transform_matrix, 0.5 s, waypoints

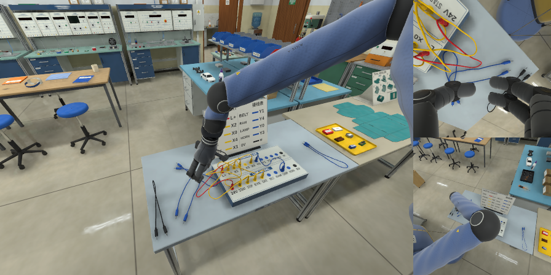R 608 3 190, 0 19 -98, -84 53 10, 21, tips 0 -22 158, 15 21 160, -15 21 160. Base. Head -2 38. Camera 143 -7 752, 78 -2 -62, -3 -100 0
matrix: -0.544 -0.839 0.004 0.608 -0.824 0.534 0.189 0.003 -0.161 0.099 -0.982 0.190; gripper: 0.021; thumb: 0.000 -0.022 0.158; index: 0.015 0.021 0.160; middle: -0.015 0.021 0.160
base: 0.000 0.000 0.000
head: -0.034 0.665

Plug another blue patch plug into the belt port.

matrix: 0.049 -0.992 -0.114 0.589 -0.984 -0.068 0.166 0.037 -0.172 0.104 -0.980 0.167; thumb: 0.000 -0.024 0.159
head: -0.039 0.665
